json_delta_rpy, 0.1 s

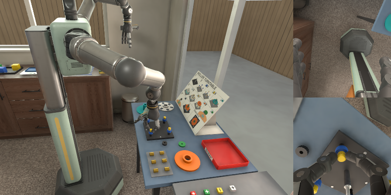R 393 -357 66, 0 0 -100, -50 87 0, 12, tips 0 -17 145, 23 101 130, 0 13 146, -23 102 130. L 420 269 415, 0 0 -100, 0 -100 0, 126, tips 0 76 145, 23 -74 147, 0 -74 147, -23 -74 147. Base. Camera 91 -1064 696, 31 82 -48, 94 -34 4

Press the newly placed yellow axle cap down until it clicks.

{"right": {"position": {"x": 0.3, "y": -0.1, "z": 1.1}, "grip": 0.00, "thumb": {"thumb_x": 0.0, "thumb_y": 1.3, "thumb_z": -0.5}, "index": {"index_x": 0.0, "index_y": -2.0, "index_z": 1.7}, "middle": {"middle_x": 0.0, "middle_y": -1.6, "middle_z": -0.7}, "ring": {"ring_x": 0.0, "ring_y": -1.1, "ring_z": 1.0}}}
